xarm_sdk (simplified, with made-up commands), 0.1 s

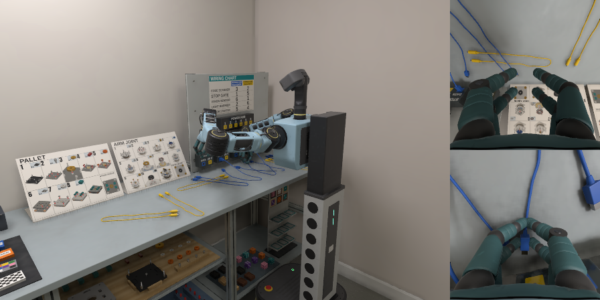R 580 -163 21, -3 1 -100, 32 95 0, 0, tips 19 -2 132, 19 7 133, -19 12 131, -19 -13 130. L 424 341 206, 27 0 -96, 0 100 0, 24, tips 19 20 131, 19 -20 131, -19 -20 131, -19 20 131. Base. Camera -796 1302 626, 71 -65 -25, -68 -73 -2
right.set_servo_cartesian([580.2, -163.3, 20.5, 180.0, -1.9, 161.1])
right.set_gripper_position(0)
right.move_thumb(18.9, -2.2, 131.6)
right.move_index(18.6, 7.1, 132.7)
right.move_middle(-18.6, 12.3, 130.6)
right.move_ring(-18.6, -13.0, 130.3)
left.set_servo_cartesian([424.3, 341.3, 205.5, 179.8, 15.8, 179.9])
left.set_gripper_position(184)
left.move_thumb(18.6, 20.1, 131.0)
left.move_index(18.6, -20.2, 130.7)
left.move_middle(-18.6, -20.5, 130.9)
left.move_ring(-18.6, 20.1, 131.1)
base.move(0.0, 0.0, 0.0)

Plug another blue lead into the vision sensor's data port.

right.set_servo_cartesian([565.3, -159.9, 55.1, 180.0, -2.0, 162.1])
right.move_thumb(18.8, 26.8, 110.7)
right.move_index(18.6, -34.2, 98.4)
right.move_middle(-18.6, -24.9, 103.9)
right.move_ring(-18.6, 24.4, 103.7)
left.set_servo_cartesian([424.0, 341.3, 205.8, 179.8, 15.8, 179.9])
left.move_thumb(18.6, 20.1, 130.5)
left.move_index(18.6, -20.3, 130.7)
left.move_middle(-18.6, -21.1, 130.9)
left.move_ring(-18.6, 20.0, 131.1)
base.move(0.1, -0.1, 0.0)
